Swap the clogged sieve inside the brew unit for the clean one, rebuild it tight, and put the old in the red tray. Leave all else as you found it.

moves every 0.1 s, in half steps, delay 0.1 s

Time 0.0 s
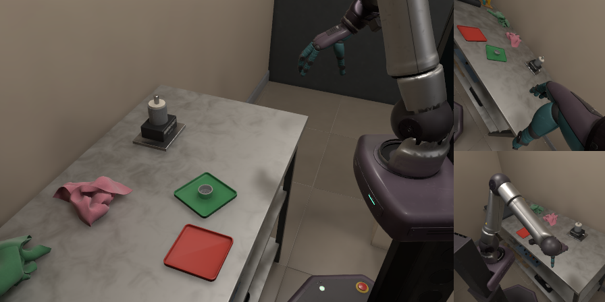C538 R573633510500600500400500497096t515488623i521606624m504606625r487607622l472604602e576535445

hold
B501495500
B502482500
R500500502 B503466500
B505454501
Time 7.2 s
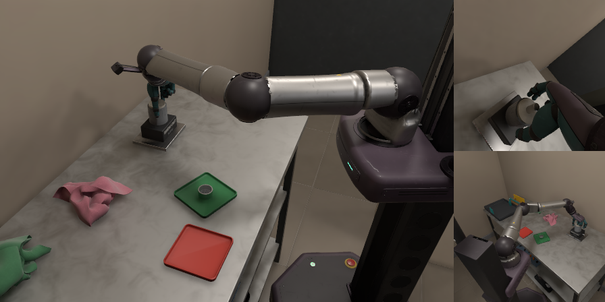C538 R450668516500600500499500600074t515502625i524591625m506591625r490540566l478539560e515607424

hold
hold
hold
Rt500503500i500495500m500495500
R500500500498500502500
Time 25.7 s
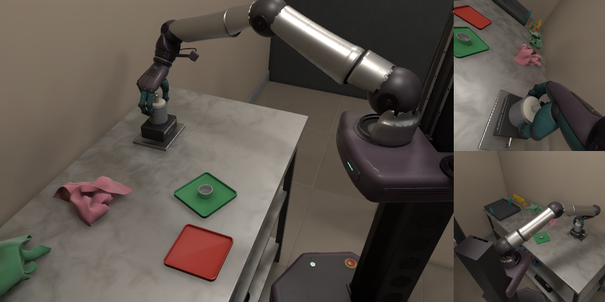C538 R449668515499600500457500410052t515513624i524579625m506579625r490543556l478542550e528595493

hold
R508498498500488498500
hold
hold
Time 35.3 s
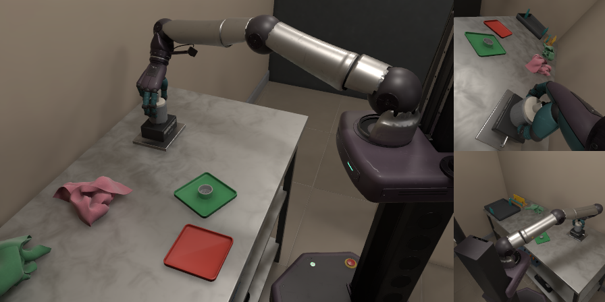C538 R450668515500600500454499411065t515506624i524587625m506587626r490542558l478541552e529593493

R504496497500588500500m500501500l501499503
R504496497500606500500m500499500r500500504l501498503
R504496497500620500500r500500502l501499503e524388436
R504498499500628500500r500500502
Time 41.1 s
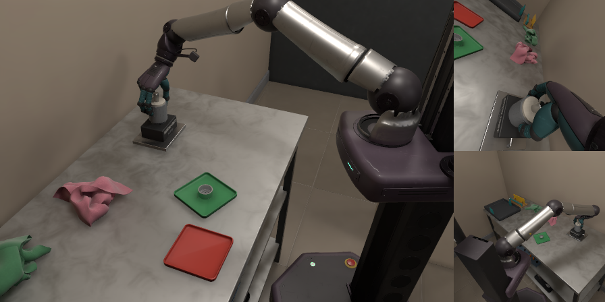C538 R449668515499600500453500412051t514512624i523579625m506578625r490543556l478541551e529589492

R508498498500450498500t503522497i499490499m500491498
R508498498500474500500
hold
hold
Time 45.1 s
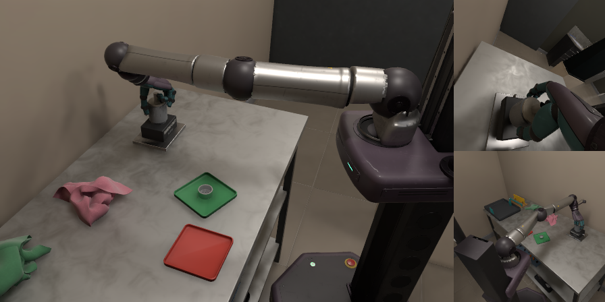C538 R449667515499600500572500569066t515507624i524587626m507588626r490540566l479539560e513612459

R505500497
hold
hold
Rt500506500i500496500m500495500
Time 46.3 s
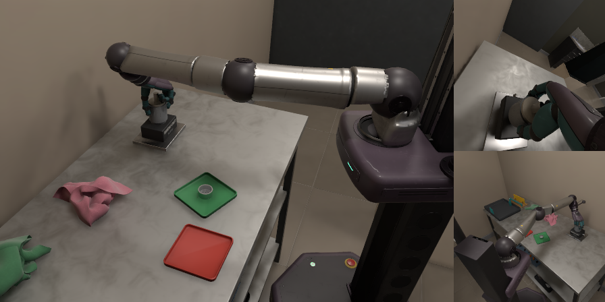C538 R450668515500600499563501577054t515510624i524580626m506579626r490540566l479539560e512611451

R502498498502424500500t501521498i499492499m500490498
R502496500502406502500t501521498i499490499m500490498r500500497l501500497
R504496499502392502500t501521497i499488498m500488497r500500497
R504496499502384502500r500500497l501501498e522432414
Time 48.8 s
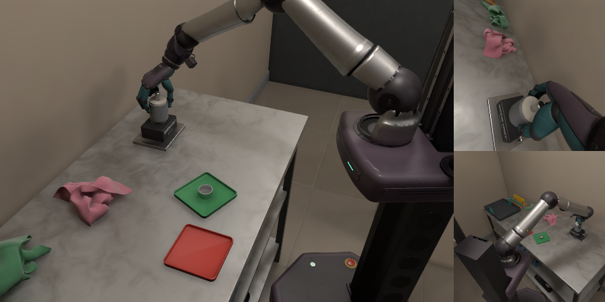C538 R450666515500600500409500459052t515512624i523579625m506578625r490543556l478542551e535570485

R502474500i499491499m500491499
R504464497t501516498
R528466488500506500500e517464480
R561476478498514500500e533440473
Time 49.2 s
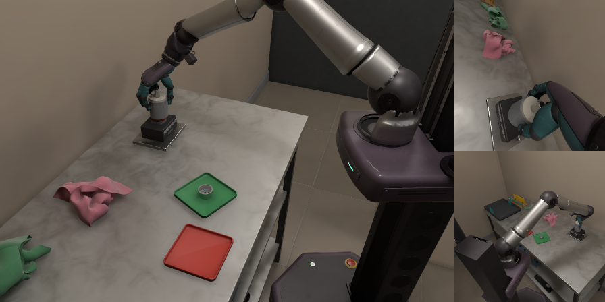C538 R451662515500600500409500459052t515512624i523579625m506578626r490543556l478542551e536566483

R595494467498520498500
R617512461498522498500
R626530457498522498500
R628542454498522498500
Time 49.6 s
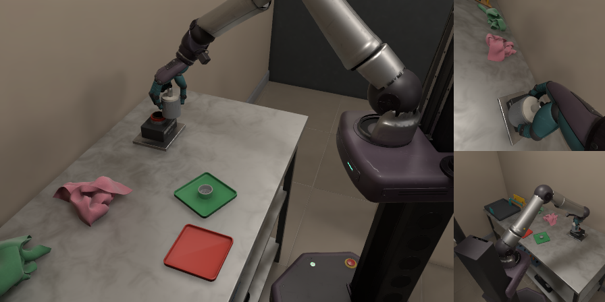C538 R469663509500600498404499471052t515512624i523579625m506578626r490543556l478542551e546554480

R616560459497524496500
R603578463497526496500
R573588475497524496500e512516542
R542586486497518496500
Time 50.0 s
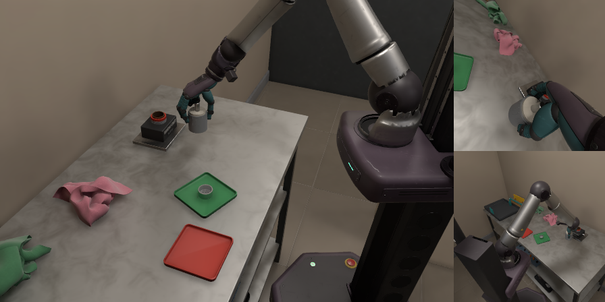C538 R487675503501600497401500486052t515512624i523579625m506578626r490543556l478542551e553551485

R517564493500512498500
R505540497t500515498i500492499m500492498
R504518499
hold
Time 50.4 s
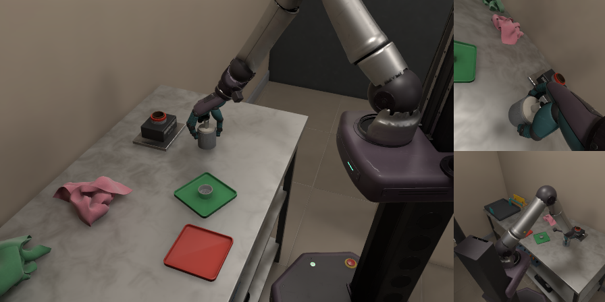C538 R488684502502600496400501491052t515512624i524579625m506578626r490543556l478542551e552555490

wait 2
Rt500510499i499495499m500495499
Rt500502500i500499500m500499500
Rt500498500i500502500m500502500
Rt500497500i500504500m500504500
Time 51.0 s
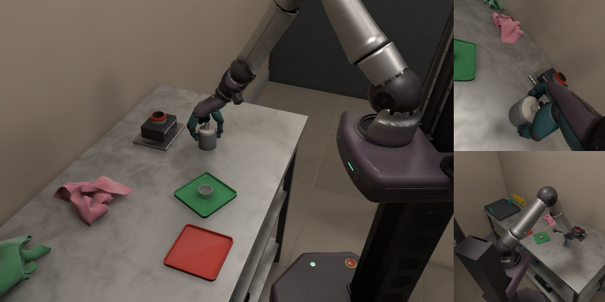C538 R488685502501600496400501491054t515510624i524579625m506578626r490543556l478542551e552556490

R502492498t500494500i500508500m500509500r500499501l500499501
R502484498r500499502
R502470498t500498500i500504500m500505500r500498506l501498505
R502460500t500501500r500499504l501499504
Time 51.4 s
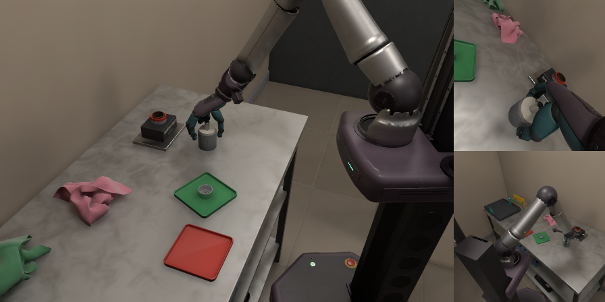C538 R488683502502600496400501491067t515505624i524587625m506587626r490542557l478541552e552554489

R502450500l501498504
R500442500500502500500r500500502l500500504
R483430505500514500500
R462422512502528502500r500500502
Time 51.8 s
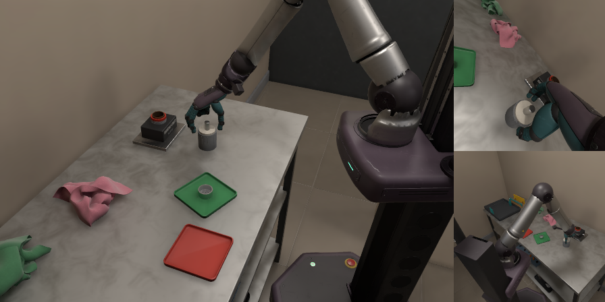C538 R488675502501600496400501492066t515506624i524587625m506587626r490541562l478539557e555548483

R427434525502536502500r500500502l501500502
R399454534502538502500r500500502l501500501
R379476540502536500500r500500502
R372490544504536499500r500500502
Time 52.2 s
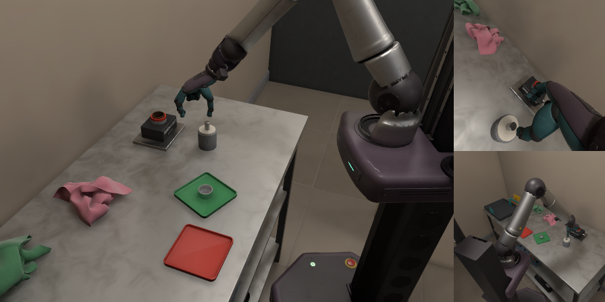C538 R475665507500600497401501512066t515506624i524587625m506587626r490541564l479539560e548548473

R374506543504538501500
R383522539504538501500
R418544526502532502500
R454558513502526502500e442566473
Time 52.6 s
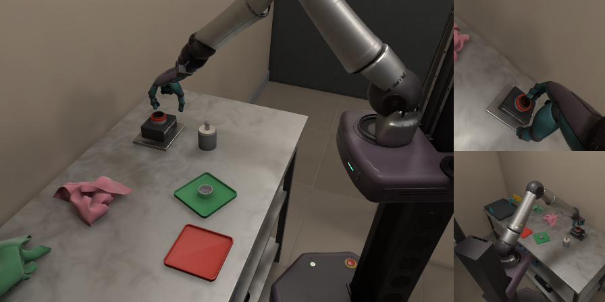C538 R454666514500600499406501533066t515506624i524587625m506587626r490541566l479539560e532561463

R485552505e467542490
R498536502502508502500
hold
R504508499
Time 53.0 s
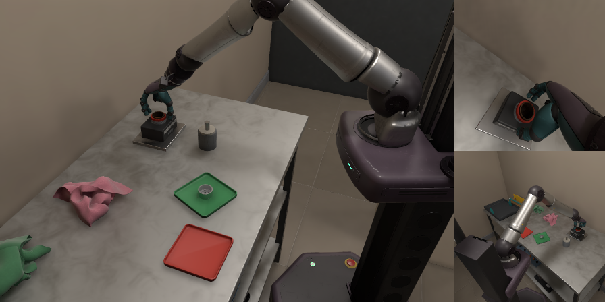C538 R450674515500600499409500541066t515506624i524587625m506587626r490541566l479539560e528567462

hold
hold
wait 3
R500498500
hold
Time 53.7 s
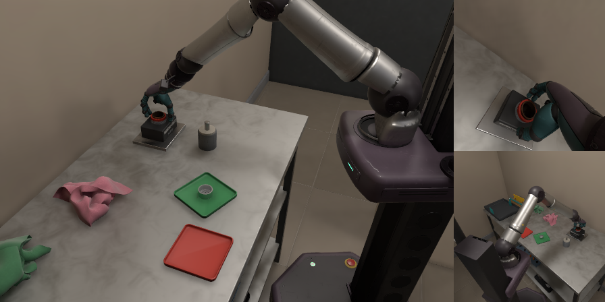C538 R450675515500600500409500541066t515506624i524587625m506587626r490541566l479539560e528567462

hold
hold
Rt500506500i500494500m500495500
hold
Ri500494500m500495500
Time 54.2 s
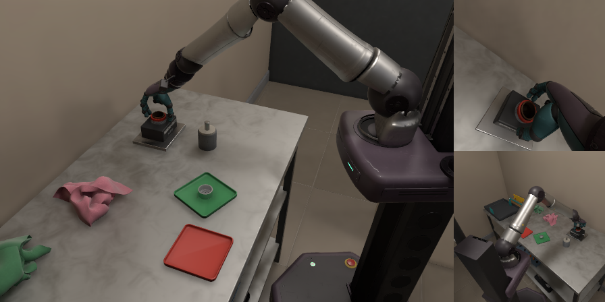C538 R450675515500600500409500541061t515509624i524584625m506585626r490541566l479539560e528567462

Rt500504500i500495500m500495500
Rt500504500i500495500m500495500
Rt500504500i500495500m500495500
Rt500504500i500495500m500494500
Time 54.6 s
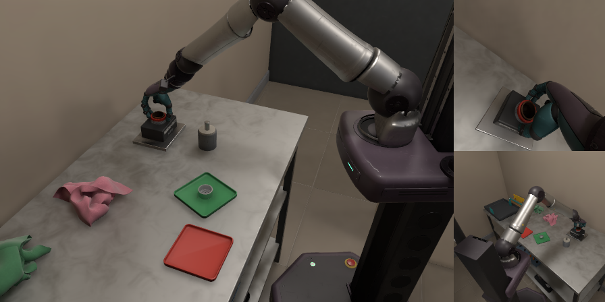C538 R450675515500600500409500541049t515514624i524578625m506579626r490541566l479539560e528567462

Rt500504500i499500500m500494500
Rt500504500i500501500m500499499
Rt500502500i500498500m500498499
Rt500505500i500496500m500496499r500500498l500500498
Rm500495499r500500497
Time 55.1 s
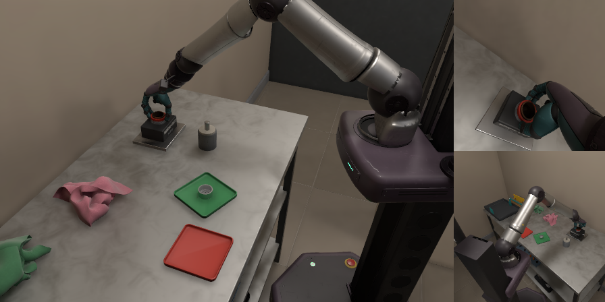C538 R450675515500600500409500541045t515517624i524577625m506577625r490541566l479539560e528567462

Rt500505499m500495499l501500497
Rr500500497
Rr500500497l501500498
Rl500500498
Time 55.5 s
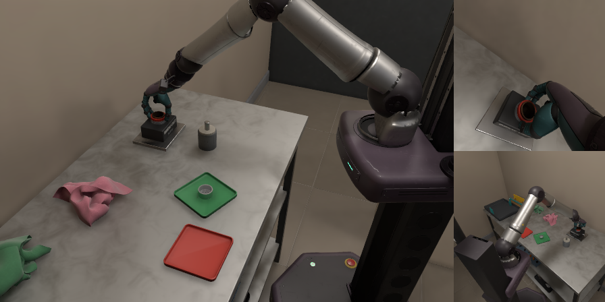C538 R450675515500600500409500541044t515517624i524576626m506576626r490540561l479539556e528567462

R502496498
R502492498r500501498l500501498
R502484500
R502472500
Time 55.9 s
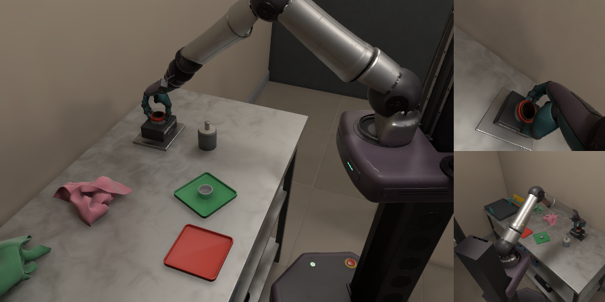C538 R450674515500600500409500541044t515517624i524576626m506576625r490541559l479540554e528566462

R507464503
R529464521
R558472546500502500500
R585488569
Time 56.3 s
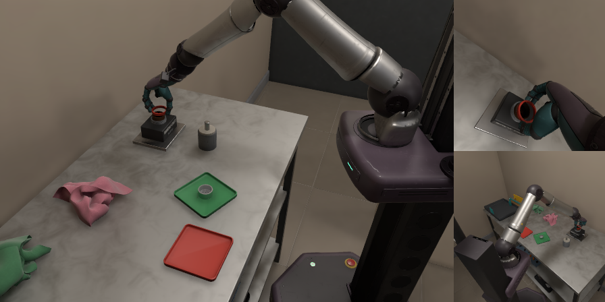C538 R453669518500600500409500542044t515517624i524575626m506576625r490541559l479540554e531562463

R599504580
R604524585500502500500e555484593
R600542582e552498600
R585570569500502500500e548520609
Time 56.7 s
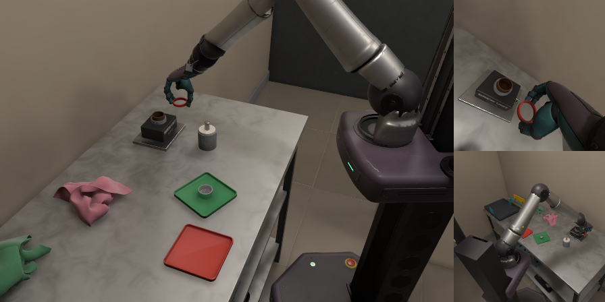C538 R472673534500600500410500543044t515517624i524575626m506576625r490541559l479540554e540558478

R565592552e548542621
R541600531500502500500e545556615
R521590514e550560610
R509562502e546550587
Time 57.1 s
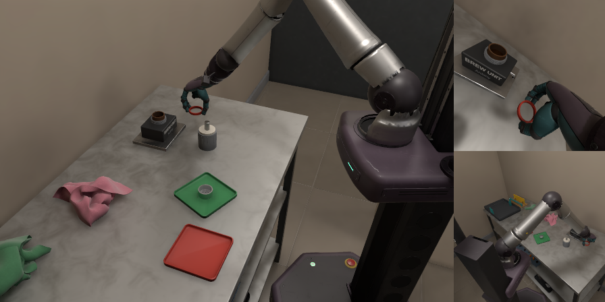C538 R478688540500600500410500544044t515517624i524575626m506576625r490541559l479540554e548566498

R504536499e539536564
hold
R502510498
hold
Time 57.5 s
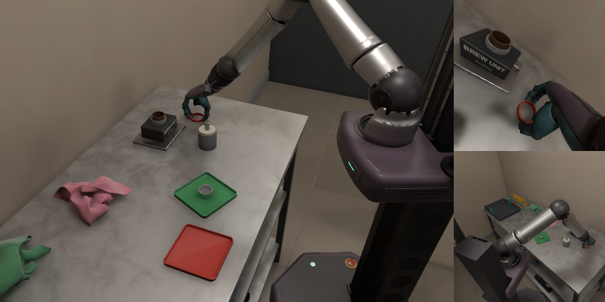C538 R479691540499600500410499544044t515516624i524575625m506575625r490541559l479540554e553570506

hold
hold
R500500500500500500500
hold
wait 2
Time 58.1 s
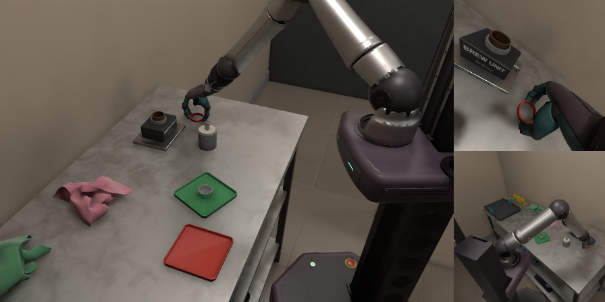C538 R478691540499600500410499544044t515516624i524574625m506575625r490541559l479540554e552570505

R502498500t501506500m500498500
hold
hold
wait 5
R502504498t500505500
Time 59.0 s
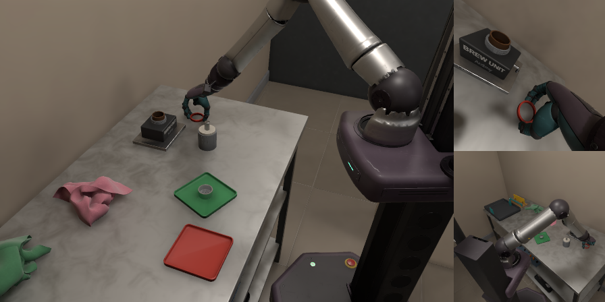C538 R479691540499600500410500544044t515516624i524575626m506575625r490541559l479540554e552570505

R502508498t500502500i500499500m500499500
R504510497t500499500i500501500m500501500
Rt500497500i500503500m500503500
R502506500t500494500i500505500m500505500
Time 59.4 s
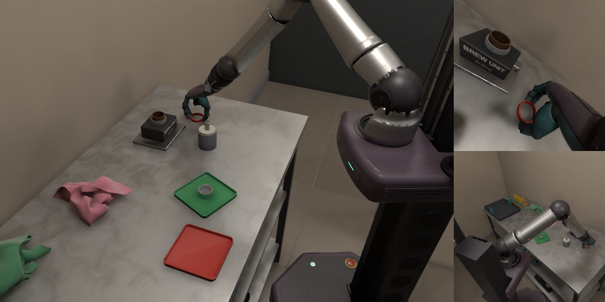C538 R479691540499600500410499544045t515517624i524576626m506577625r490541559l479540554e554570507

R502504500t500491500i500509500m500508500r500500502l500500502
R502498500t500489500i500509500m500508500l500498503
R500488498t500490500i500508500m500507500
R495460495t500494500m501505500r500500502l501499503
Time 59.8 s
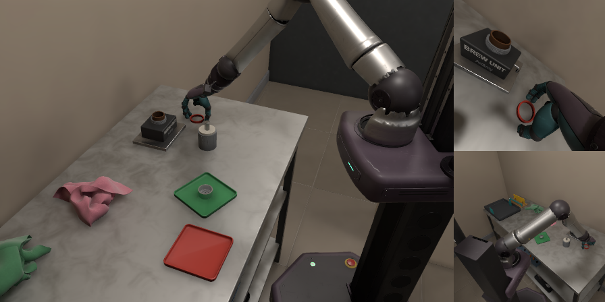C538 R479691540500600500410500544065t515506624i524586626m506586625r490541561l478539556e553570505

R487430488t500502500i499500500m500501500
R470410471500498500500t500504500i500497500m500498500r500500502
R453408456m500497500r500500502l500500502
R435422441r500500502
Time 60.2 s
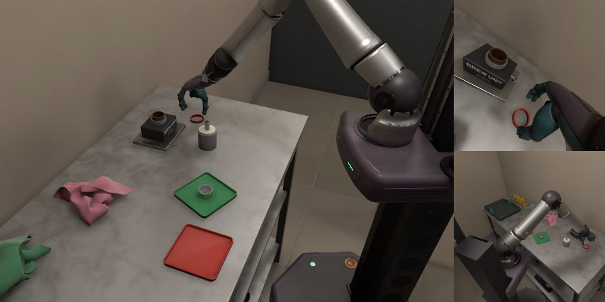C538 R474679536499600500410499543061t515509624i524584626m506585625r490541563l479539558e544561487

R424436434t500501500r500500502
R416450427t500501500
R414460425502498500500r500499501
R416476425
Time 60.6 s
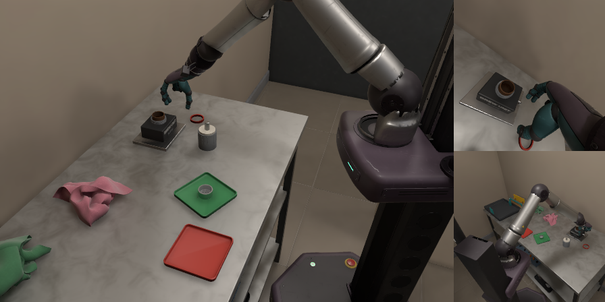C538 R460669524500600500410500543059t515510624i524584626m506584625r490541565l479539560e535560469

R423492432500498500500
R446514454e462536454
R473534477
R493534495
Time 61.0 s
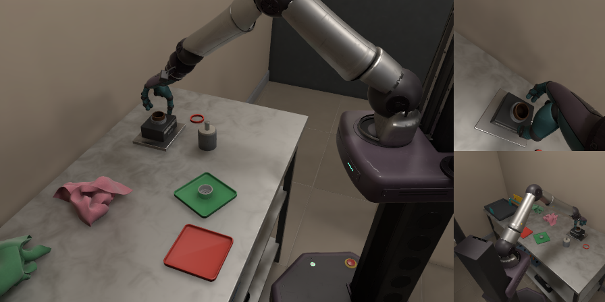C538 R450670515500600500409500542059t515510624i524584626m506584625r490540566l479539560e528565459

R502524500
R502512500
hold
hold
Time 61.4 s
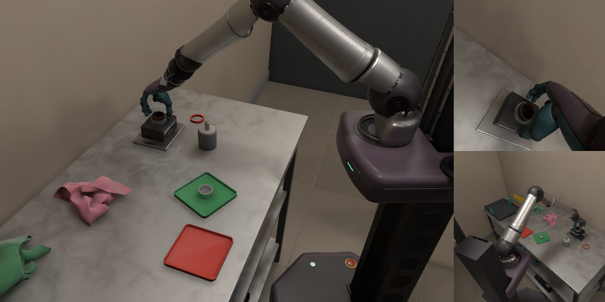C538 R449674515500600500409500542059t515510624i524584626m506584625r490540566l479539560e528566461

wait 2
Rt500505500i500495500m500495500
hold
Rt500505500i500495500m500495500
Rt500504500i500495500m500495500
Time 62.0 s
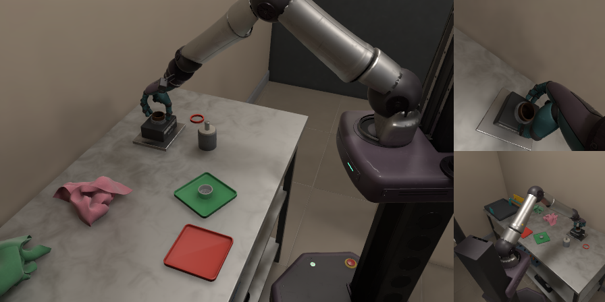C538 R450674515500600500409500542050t515514624i524579626m506579625r490540566l479539560e528566461

Rt500504500i500495500m500495500
Rt500504500i500494500m500495500
Rt500504500i500494500m500495500
Rt500504500i500494500m500495500
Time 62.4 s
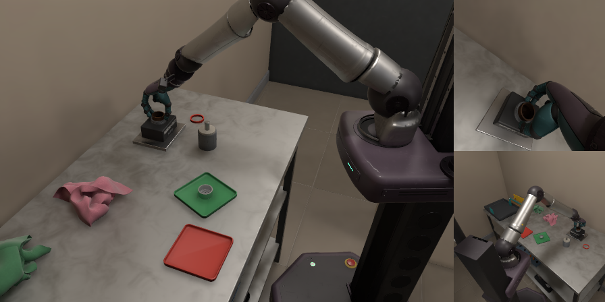C538 R450674515500600500409500542040t515518624i524573626m506574625r490540566l479539560e528566461

Rt500504500i500494500m500500499
Rt500504500i500499500m500501500
Rt500503499i499497499m500497499
Rt500504500r500500497l500501498
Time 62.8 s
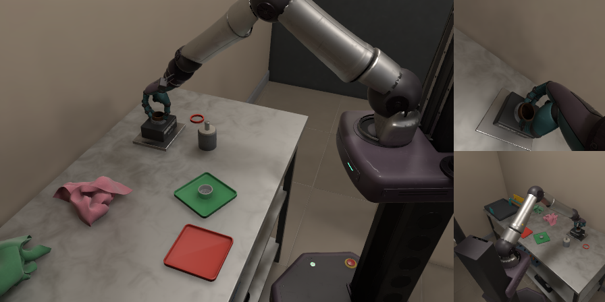C538 R449674515500600500409500542036t515521624i524571626m506574625r490540566l479539560e528566461

Rt500502499i499496499l501500497
Rr500500497
R504494499r500501498l500500498
R504490499t501504499r500501498l500501498
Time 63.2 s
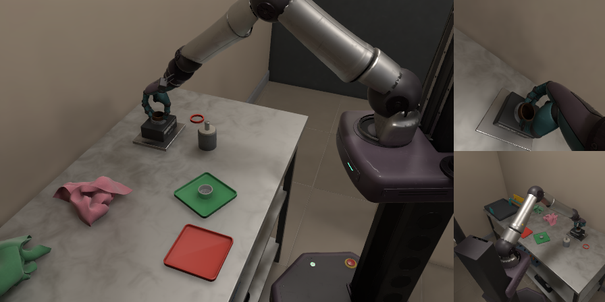C538 R449674515500600500409500542036t515521624i524570626m506573625r490540563l479539557e528566461

R504480499t501504500m500496499
R502470500t501503500m500498500r499501498
R509466484
R521470453t500503500m500499500
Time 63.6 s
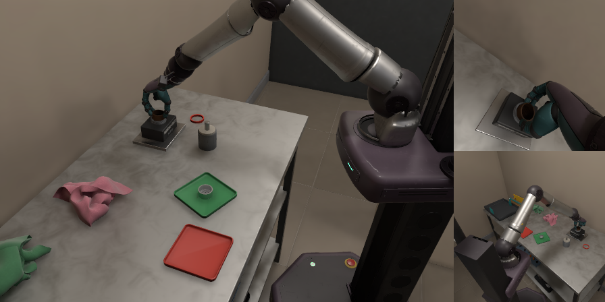C538 R450670514500600500409500542035t515521624i524570625m506572625r490542560l479540555e529564459

R537482419
R549498395
R554514381
R555528377
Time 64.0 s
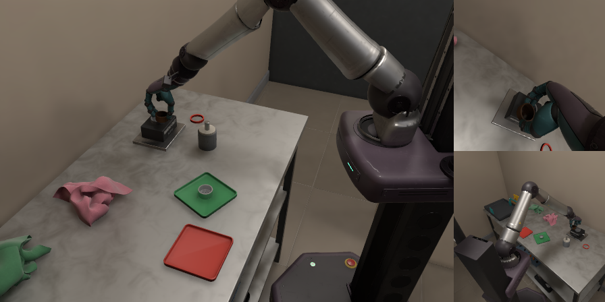C538 R457669498499600500409499542035t515520624i524570625m506572625r490542560l479540555e535555453

R553548388t500505499i500496499m500498499
R546568403500500498500t500506499
R535580428t500507499m500497499l500500499
R520582455r500500499
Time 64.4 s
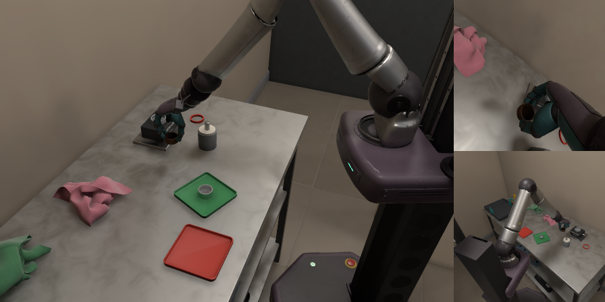C538 R465679481500600500409500542035t515521624i524569625m506571625r490542560l479540555e539553462

R510570480t501505499i500497500m500498500
R503548493
R502526500r500500501
hold
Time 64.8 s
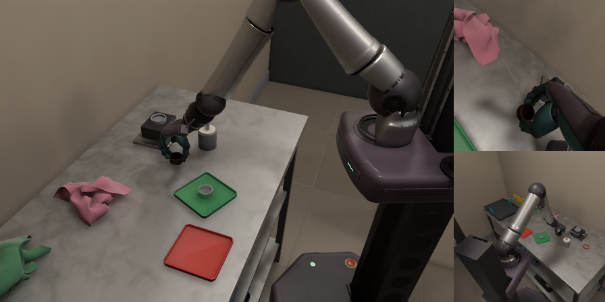C538 R466688478500600500409500542035t515521624i524569626m506571625r490541559l478540554e535560470

R502504500
hold
hold
hold
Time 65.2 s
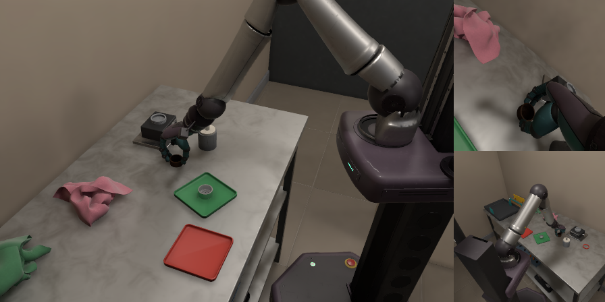C538 R466689478500600500409500542035t515520624i524570626m507572626r490541560l478540554e535560470

Rt500503500i499498500m500499500
Rt500501500i500499500m500499500
Rt500498500i500502500m500502500
Rt500496500i500504500m500504500
R502496502t500491500i500513500m500510500r500500501l500500501
R502490502i500512499m500509500r500500502l500500502
R502480502t500495500i500508499r500500503l500500503
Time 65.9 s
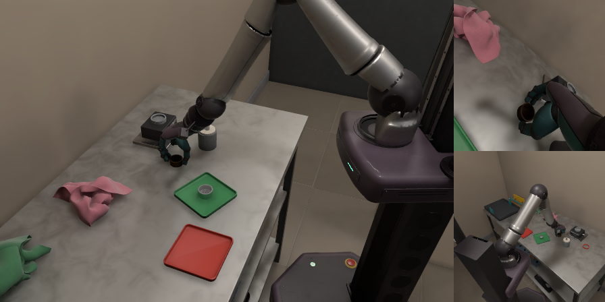C538 R466689479500600500409500542052t515513624i524580626m507580626r490541561l478540555e535560470

R505474495
R517462480500498500500i499500500r500500502
R531452461500496500500r500500502l501500502
R551454437
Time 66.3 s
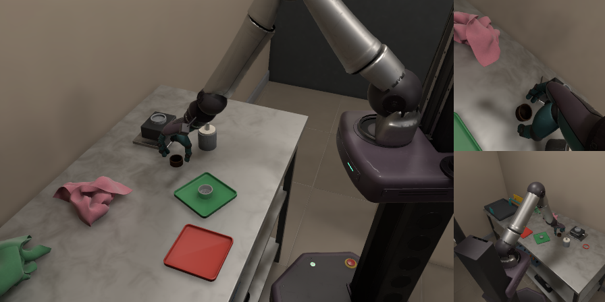C538 R468683476500600500409500541056t515511624i524582625m507582626r490541564l478540558e538555466

R567466415500496500500
R575478404500496500500r500499501l500499501
R578486401500496500500
R576490401500496500500r500499501
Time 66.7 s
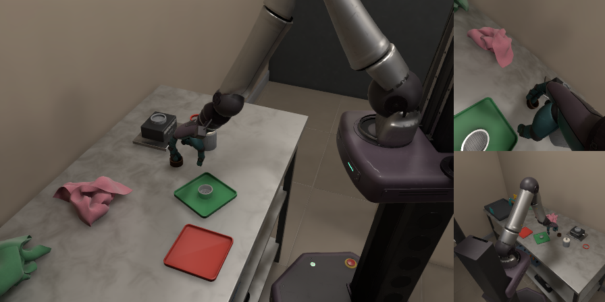C538 R480678461500600500408500539056t515511624i523582625m507582626r490541566l478539559e545548461

R575494406
R559504425500496500500
R543518449
R523522473
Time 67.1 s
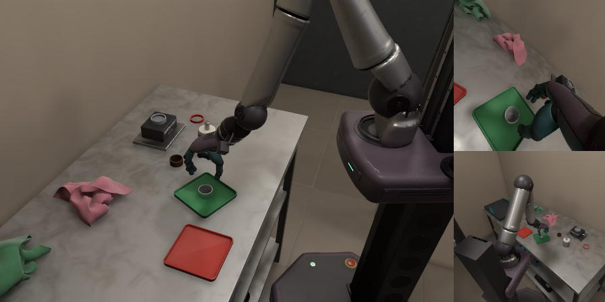C538 R491679447499600500407499537056t515511624i523582625m507582626r490540566l478539560e546546456

R512520487
hold
R502504502
hold
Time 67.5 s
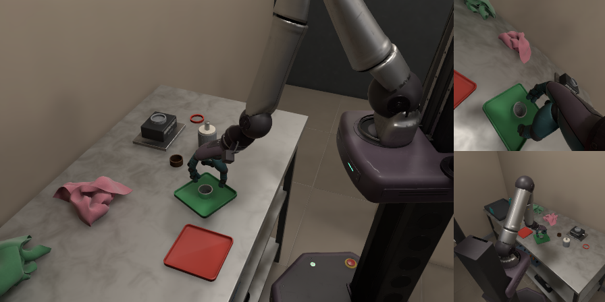C538 R492682445500600500407500537056t515511624i523582625m507582626r490540566l478539560e544547456

hold
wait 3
R495504495
R490512490500498498500
R490526490
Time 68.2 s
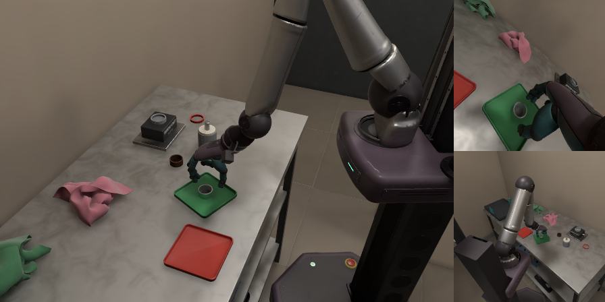C538 R491683444500600500407500537056t515511624i523582625m507582626r490540566l478539560e543548456

R493536493e464534513
R498534498e469532516
R500524500
hold
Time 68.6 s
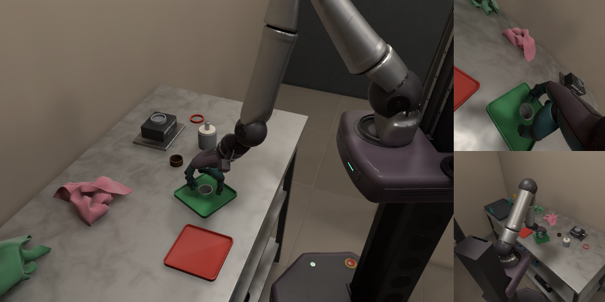C538 R490688444501600500407501536056t515511624i523582625m507582626r490540566l478539560e538553457

R502504502
hold
hold
hold
Rt500505500i500495500m500495500
